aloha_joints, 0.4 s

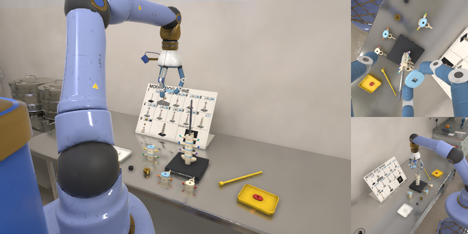R joints -29 30 -61 78 26 87 -14, 526 -91 335, 0 0 -100, 96 -28 0, 59, tips 0 -60 147, 23 12 146, -24 11 147. Torso joints 529. Base. Camera -270 -190 525, 93 8 -35, 10 -99 4
[-0.499, 0.527, -1.067, 1.359, 0.457, 1.513, -0.250, 0.41, 0.000, -0.060, 0.147, 0.023, 0.012, 0.146, -0.024, 0.011, 0.147, 0.529, 0.000, 0.000, 0.000]

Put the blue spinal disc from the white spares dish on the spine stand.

[-0.366, 0.537, -1.045, 1.306, 0.458, 1.546, -0.350, 0.30, 0.000, -0.059, 0.147, 0.019, 0.012, 0.145, -0.020, 0.010, 0.146, 0.529, 0.000, 0.000, 0.000]
